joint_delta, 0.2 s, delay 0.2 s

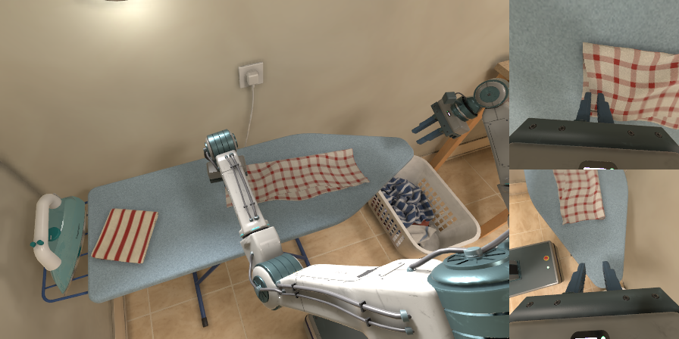R joints 13 8 114 39 -107 116, 529 -181 1005, 22 48 -85, 97 -19 14, 30. L joints 25 22 80 23 -106 -10, 601 417 910, 0 -4 -100, -12 -99 4, 10. Torso joints 879. Camera 98 486 1714, 55 -16 -82, -31 -95 -2

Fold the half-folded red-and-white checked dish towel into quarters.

L474500522481508502497
